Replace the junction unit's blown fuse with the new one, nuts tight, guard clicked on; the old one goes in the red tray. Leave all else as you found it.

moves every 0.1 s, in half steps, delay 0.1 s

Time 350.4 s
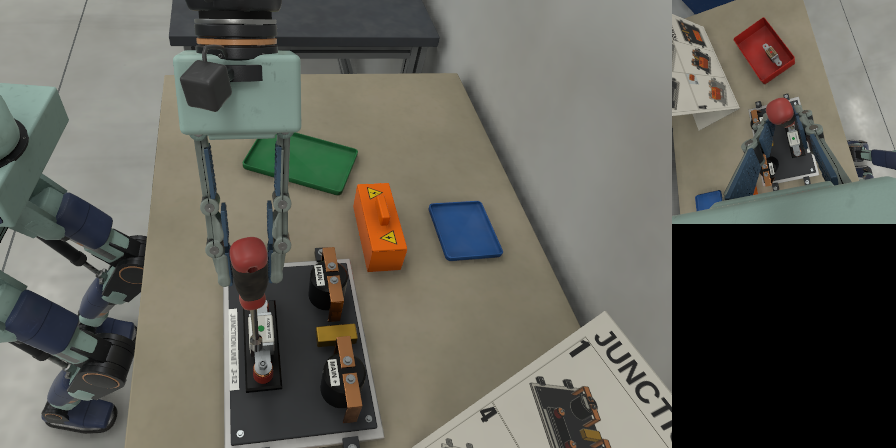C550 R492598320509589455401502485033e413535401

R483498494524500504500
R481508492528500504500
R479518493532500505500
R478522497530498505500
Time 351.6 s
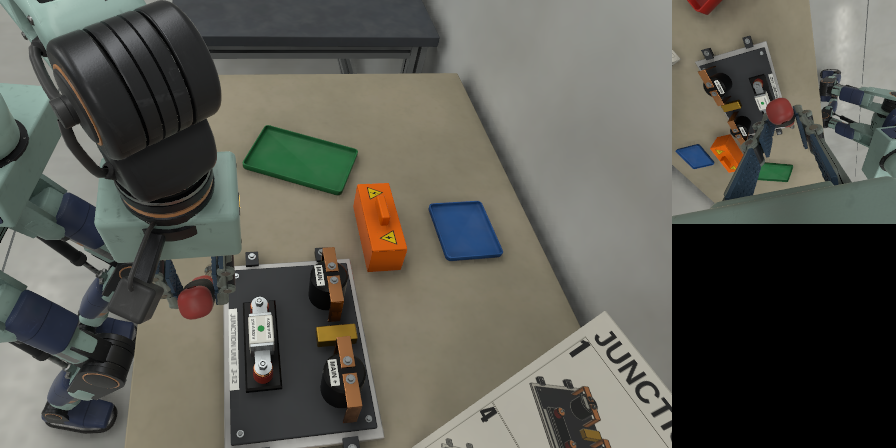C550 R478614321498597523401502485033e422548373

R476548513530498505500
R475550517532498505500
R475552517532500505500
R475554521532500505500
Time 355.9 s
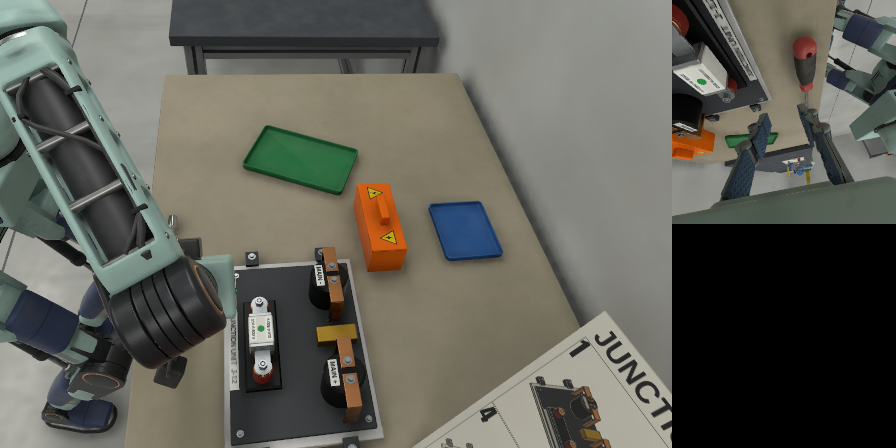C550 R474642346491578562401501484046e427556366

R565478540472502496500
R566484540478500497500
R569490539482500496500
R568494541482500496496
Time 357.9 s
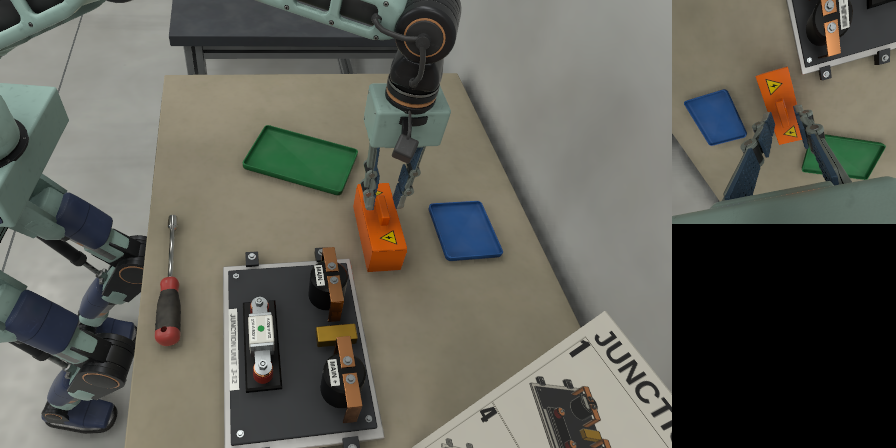C550 R536642384502600502401502486034e450569403

R500526502
R500524500
R500514500
hold
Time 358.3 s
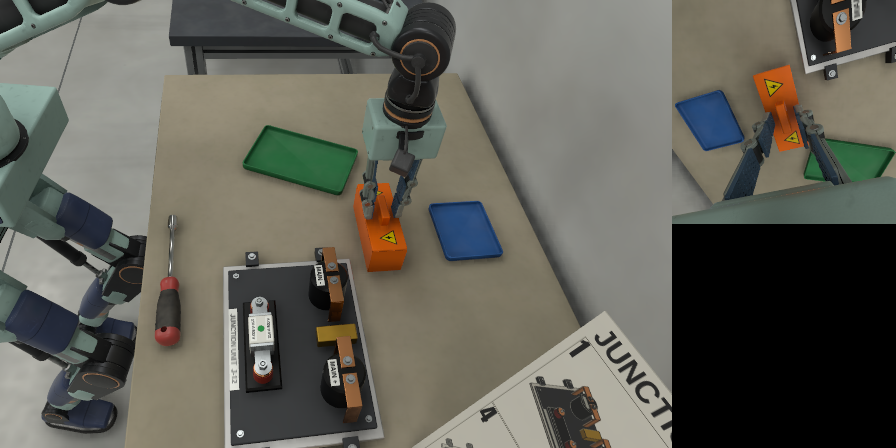C550 R536648384502600502401502486034e450570404

hold
R500500500500500500490
R500502500
hold
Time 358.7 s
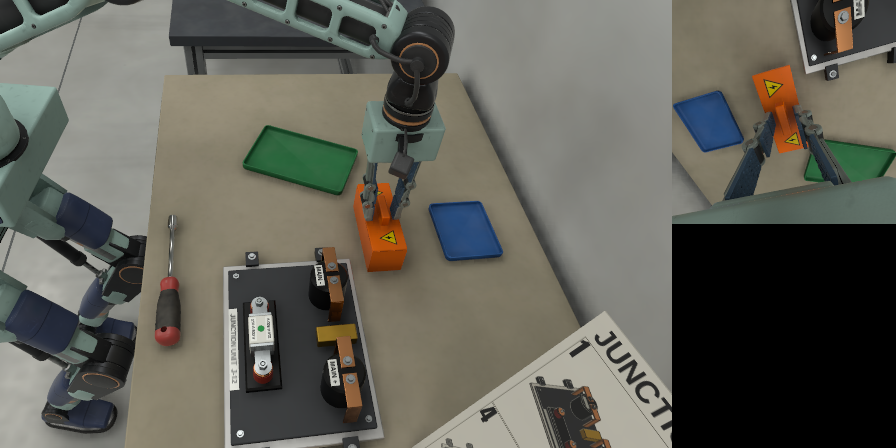C550 R536648384502600502401502486027e450570404

hold
R500502500500500500476
hold
hold
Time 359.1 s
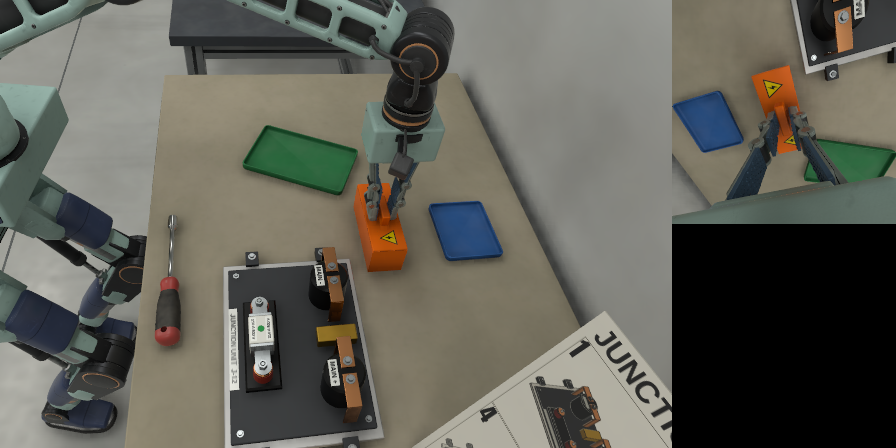C550 R536648384502600502401502486014e450570404

hold
R500500500
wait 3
R500476500
R500454500
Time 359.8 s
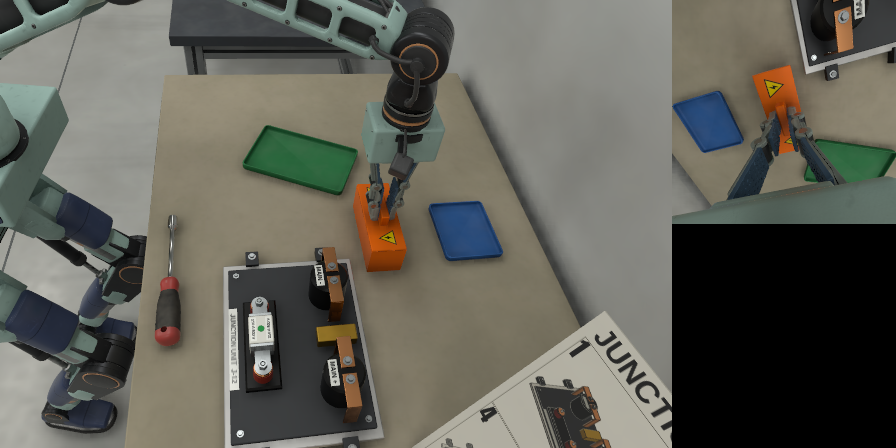C550 R536648384502600502401502486013e450570404

R500442500
R500444500
R500442500
R499444498
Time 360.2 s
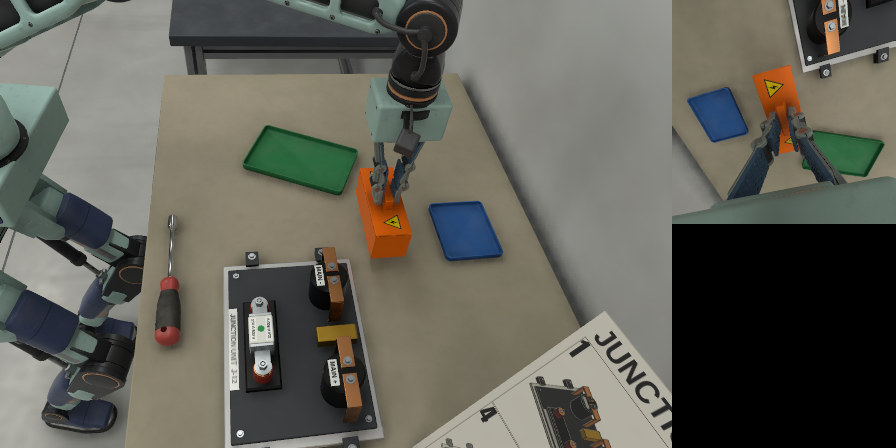C550 R536636384502600502401502486013e449569402

R494450490
R488458483
R474470469
R464484454
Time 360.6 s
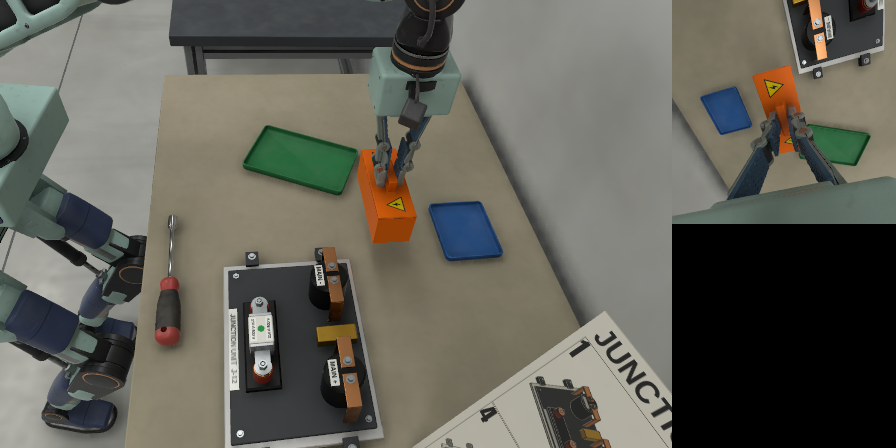C550 R534626382502600502401502486013e449568401

R453492439
R446496432e463452493
R444498431
R444500433
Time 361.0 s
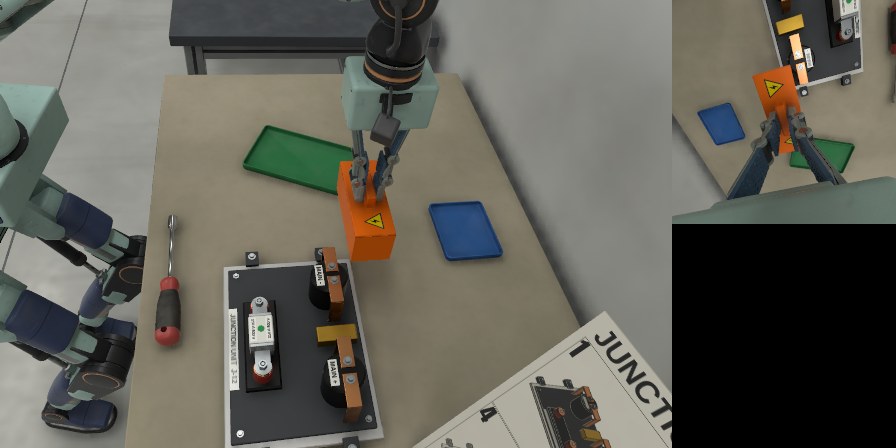C550 R525624370502600502401503486013e441558399

R442500431
R442500431
R444500431
R444500431
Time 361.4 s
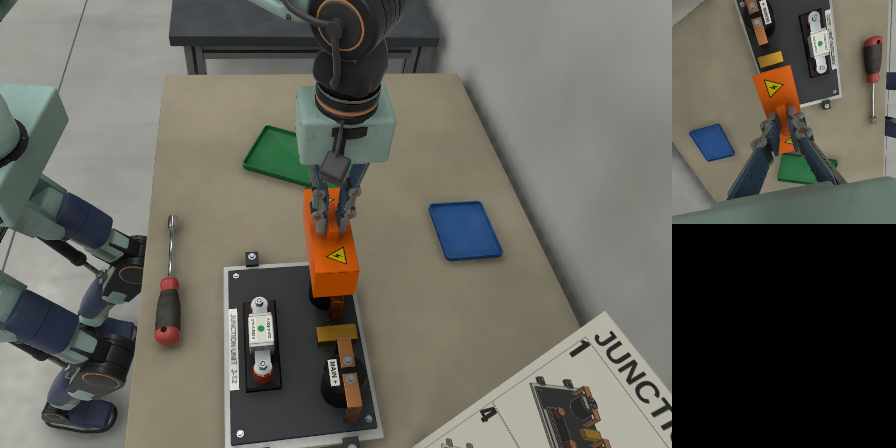C550 R511624353502600502401503486013e432549394

R444500431
R446500432
R449502437
R457504449
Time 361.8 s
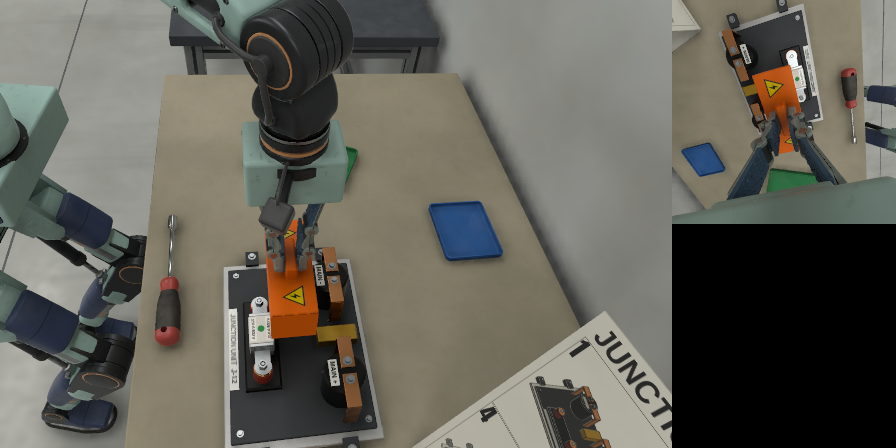C550 R500625340502600502401503486013e428546390

R471510464
R483514477
R492518490
R497520497
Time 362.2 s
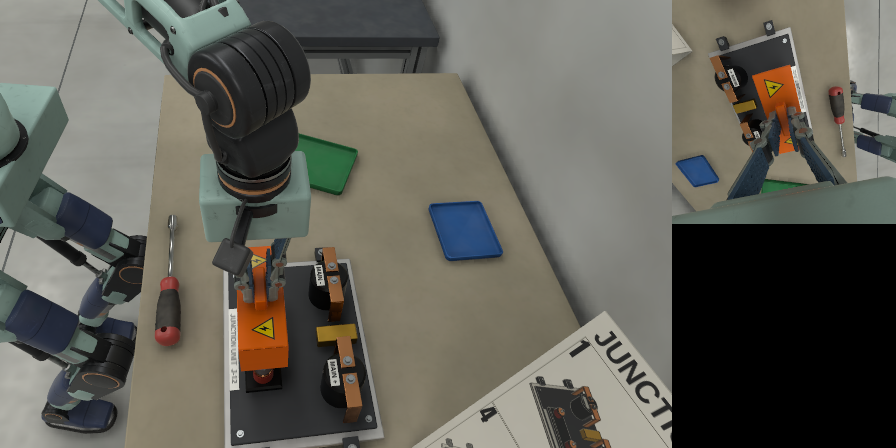C550 R493627331502600502401502486013e426545387

R500514502
hold
hold
hold
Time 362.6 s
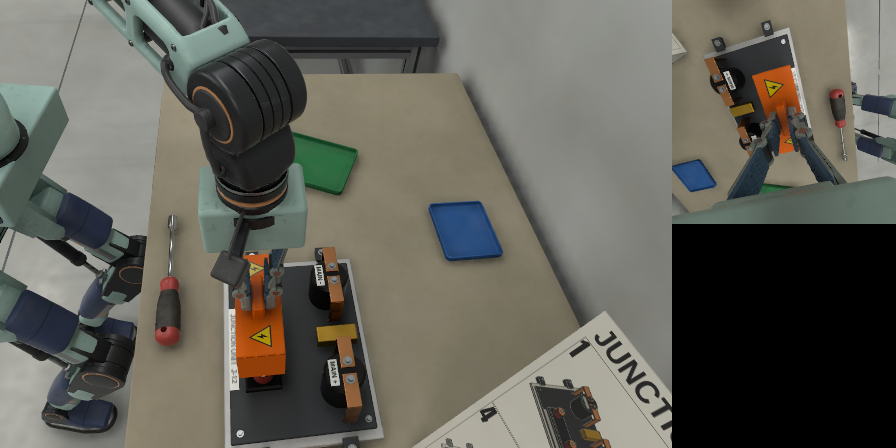C550 R493630331502600502401502486013e426545387

R500506500
R500514500
R502526500
R502532500
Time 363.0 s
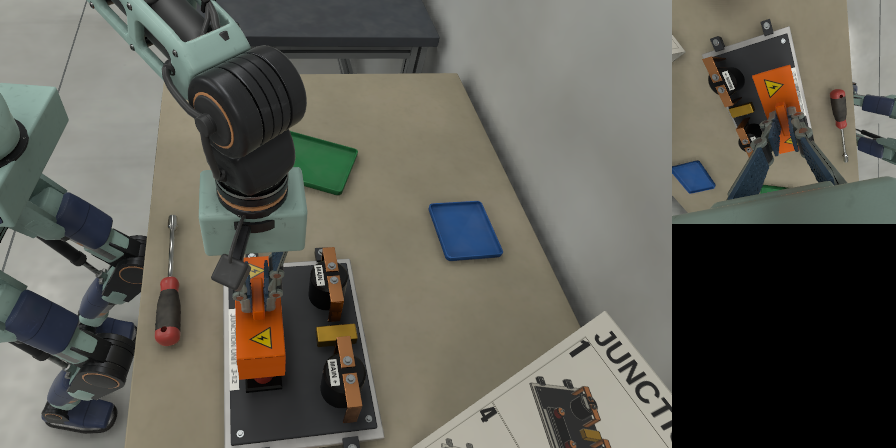C550 R493633331502600502401502486013e427546387

R500534500
R500532500
R500526500
R500518500
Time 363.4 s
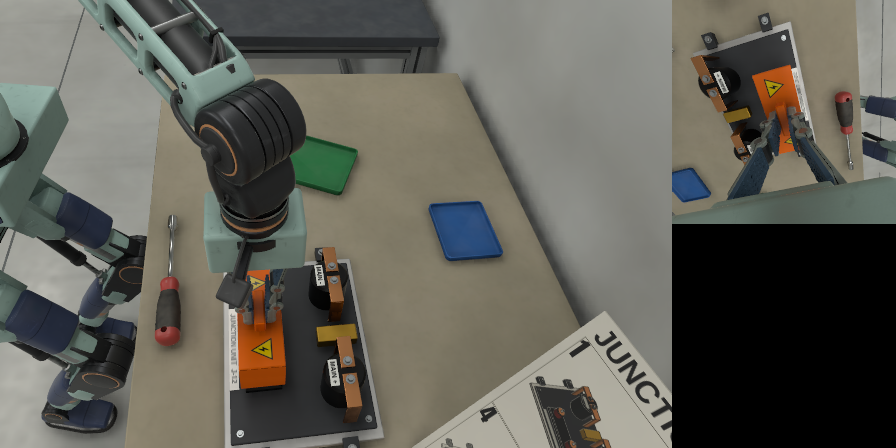C550 R493640331502600502401502486013e428547386

R500508500
hold
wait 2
R500502500
R500504500
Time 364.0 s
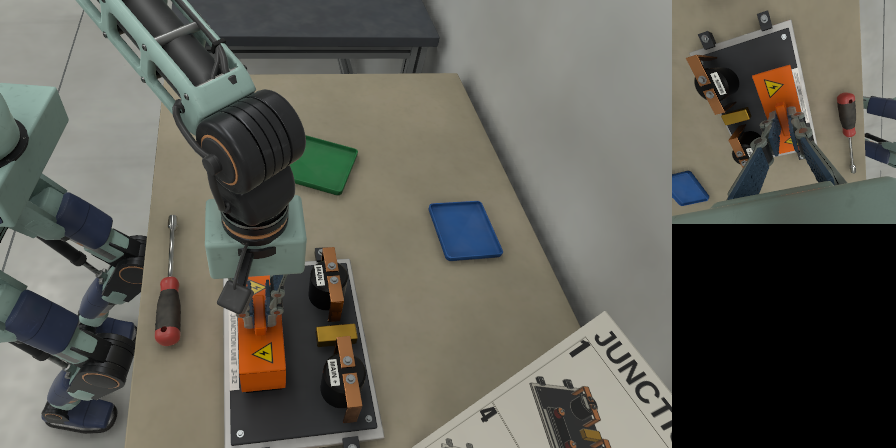C550 R493641331502600502401502486013e428547386

R500508502
R500510502
R502512500
R502510500
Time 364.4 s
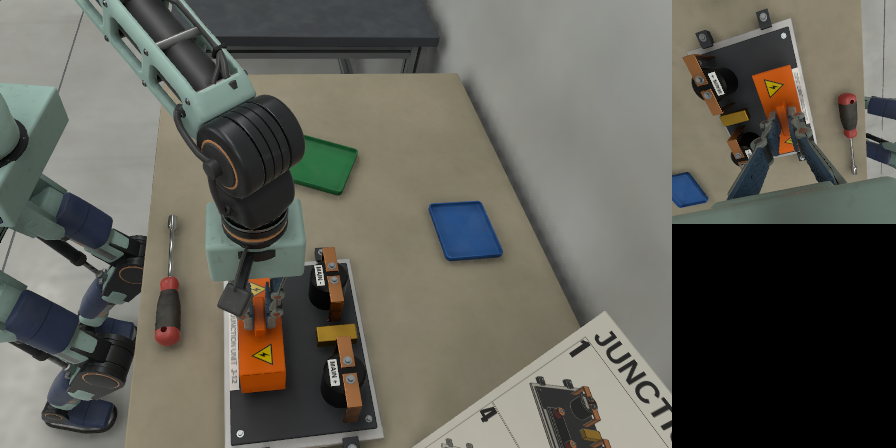C550 R493643331502600502401502486013e429548386

R500508500
R500504500
R500502500
hold
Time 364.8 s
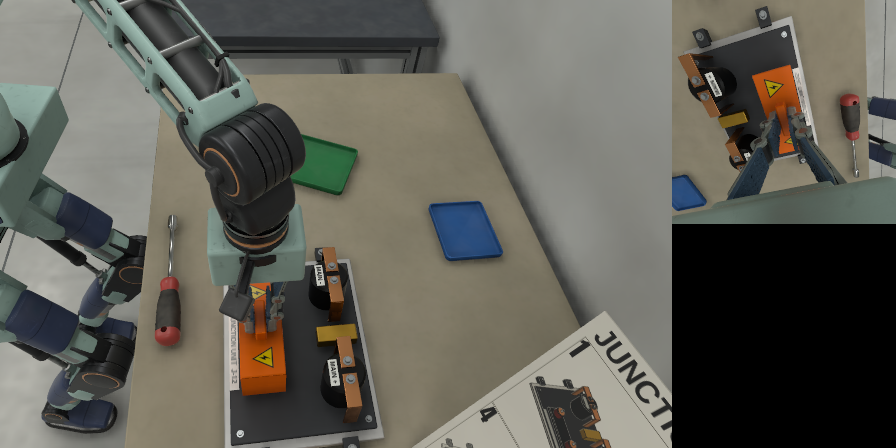C550 R493645331502600502401502486013e429548386

hold
R500504500
R500508500
R500510500
R500512500
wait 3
R500508500
R500506500
R500502500
R500498500
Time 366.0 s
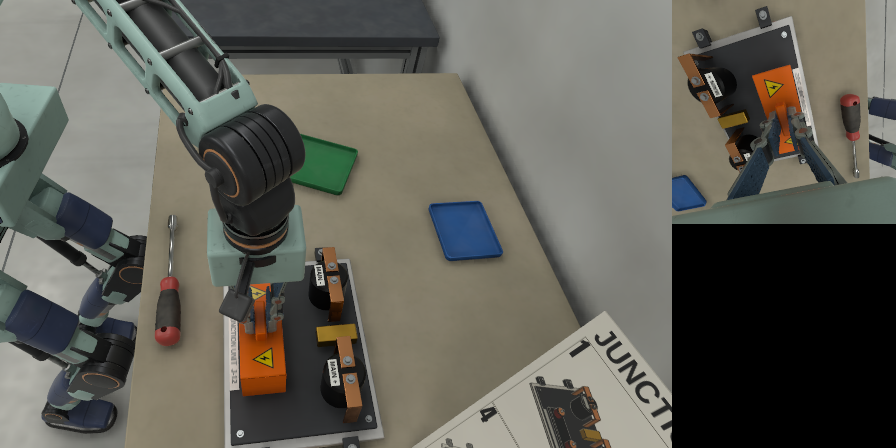C550 R493645331502600502401502486013e429548386

R500494500
R500492500
hold
R500490500
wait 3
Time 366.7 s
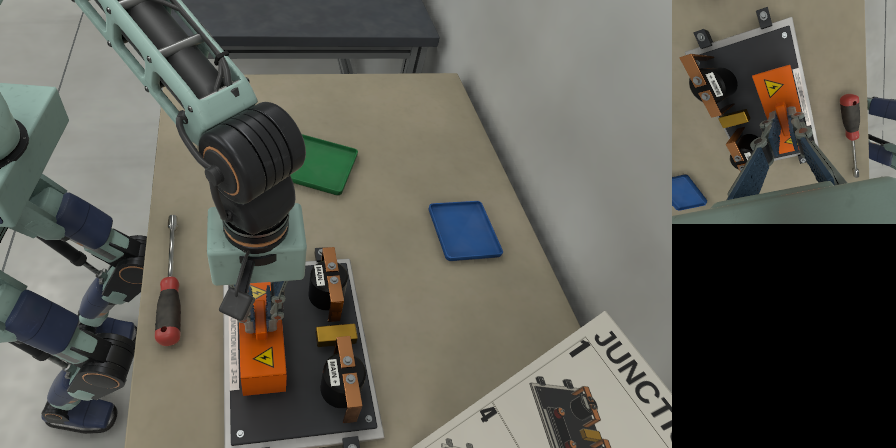C550 R493644331502600502401502486013e429548386

hold
hold
R498502501
hold
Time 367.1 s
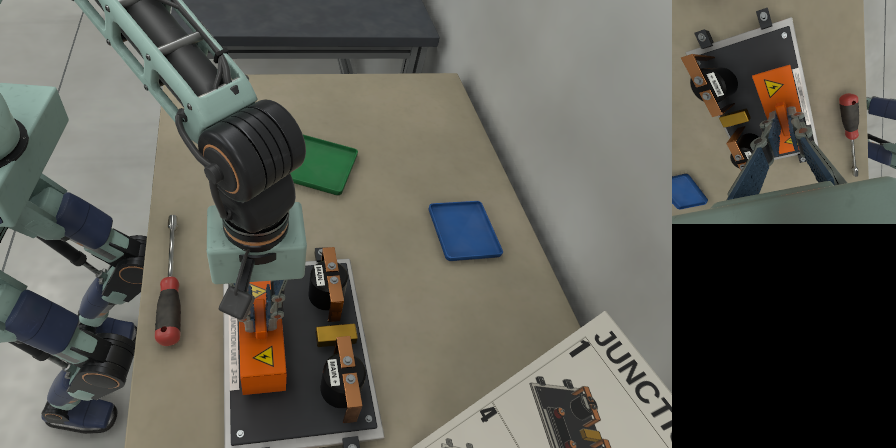C550 R493644331502600502401502486013e429548386

hold
hold
R500494500
R500488500
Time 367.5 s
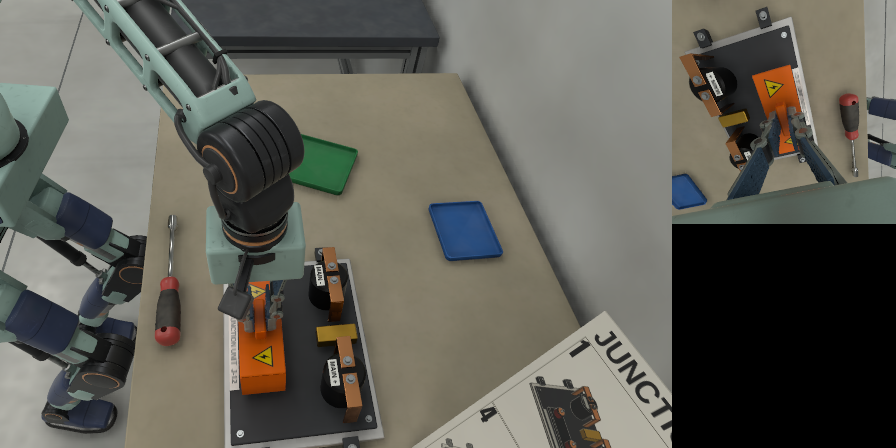C550 R493643331502600502401502486013e429548386

R500484500
R500486500
R500492500
hold
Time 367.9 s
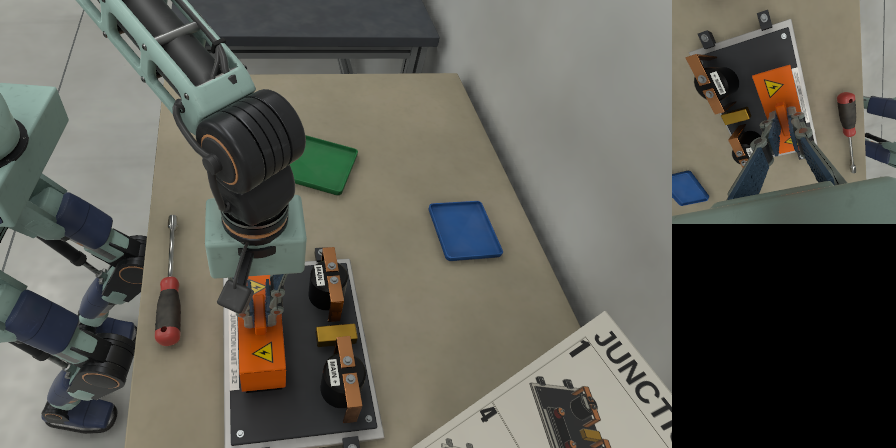C550 R493641331502600502401502486013e428547386

R500504500
R500508500
R500512500
R500512500
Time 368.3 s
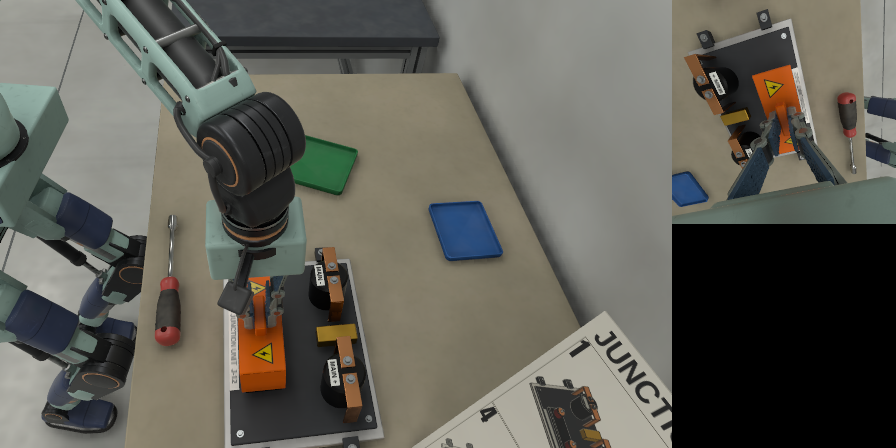C550 R493642331502600502401502486013e429548386

R500512500
R498512500
R498510500
R500508500
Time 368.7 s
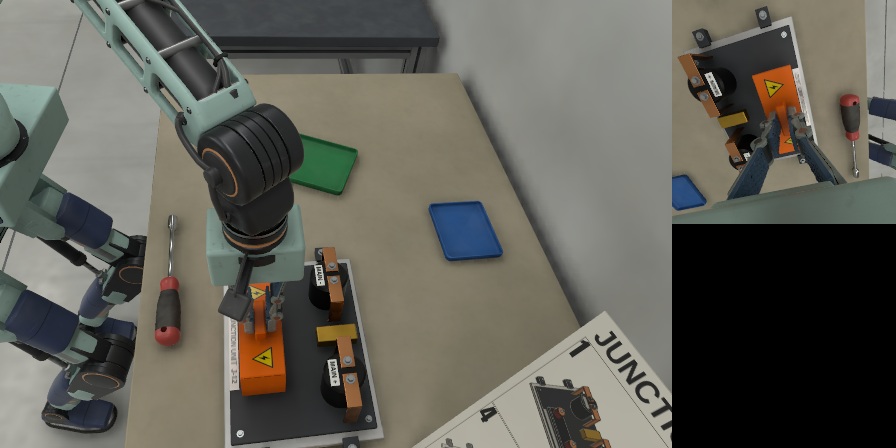C550 R493645331502600502401502486013e429548386

R500512500
R500514502
R498518501
R498522501
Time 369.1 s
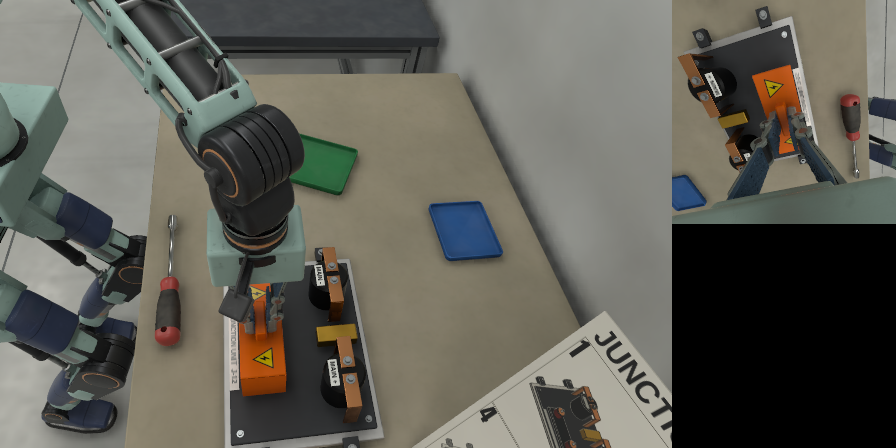C550 R493645331502600502401502486013e430548386

R498526501
R498530501
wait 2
R498526501
R500522500
R498516500
R498512500
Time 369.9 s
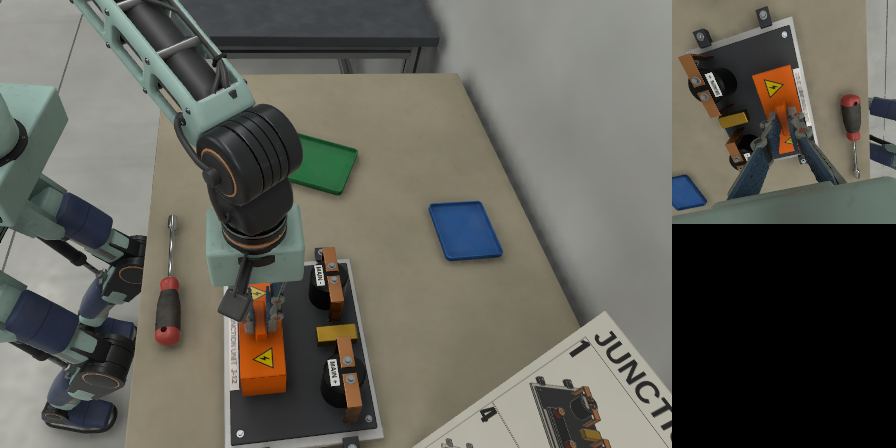C550 R493645331503600502401503486013e429548386

R498508500
R500506500
R500504500
R500502502
R498500501
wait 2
R498498500
